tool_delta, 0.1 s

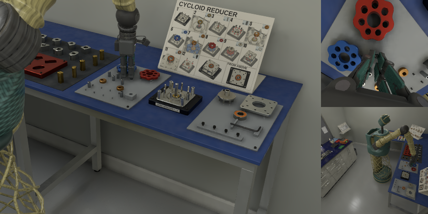R -98 693 1469, 0 100 0, -6 0 -100, 11. Base. Camera 722, 2 50 87, 100 -5 0

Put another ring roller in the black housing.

R500500495500500500489 B500500500
